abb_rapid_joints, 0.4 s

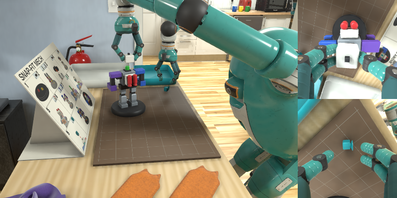R joints 111 87 -72 131 -77 87 101, 396 -226 901, 0 0 -100, -85 52 0, 44, tips 0 -31 146, 12 30 146, -12 30 146. L joints 143 30 -89 52 -61 100 75, 565 -20 1062, -2 -1 -100, 93 38 -3, 27, tips 0 22 145, 12 -22 146, -12 -22 147. Torso joints 378. Base. Camera 512 914 1302, -2 -91 -41, -100 2 1
T_ROB_R: MoveAbsJ [110.8,86.5,-72.1,130.8,-77.3,86.5,101.4], vmax, fine, tool0;
T_ROB_R: g_MoveTo 44.0;
T_ROB_R: Set_thumb [0.0,-31.4,145.7];
T_ROB_R: Set_index [11.5,29.7,146.4];
T_ROB_R: Set_middle [-11.5,29.7,146.4];
T_ROB_L: MoveAbsJ [143.2,30.4,-88.7,52.0,-61.4,100.2,75.3], vmax, fine, tool0;
T_ROB_L: g_MoveTo 27.5;
T_ROB_L: Set_thumb [0.0,22.5,144.8];
T_ROB_L: Set_index [11.5,-22.0,146.4];
T_ROB_L: Set_middle [-11.5,-22.1,146.6];
Set_torso [377.7];
Set_base [0.0,0.0,0.0];

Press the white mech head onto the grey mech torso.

T_ROB_R: Set_thumb [0.0,-31.1,145.7];
T_ROB_R: Set_index [11.5,29.8,146.3];
T_ROB_R: Set_middle [-11.5,29.8,146.3];
T_ROB_L: MoveAbsJ [142.5,28.9,-89.4,49.8,-61.5,99.5,78.3], vmax, fine, tool0;
T_ROB_L: g_MoveTo 12.8;
T_ROB_L: Set_thumb [0.0,-7.9,130.2];
T_ROB_L: Set_index [11.5,3.0,136.4];
T_ROB_L: Set_middle [-11.5,2.8,136.7];
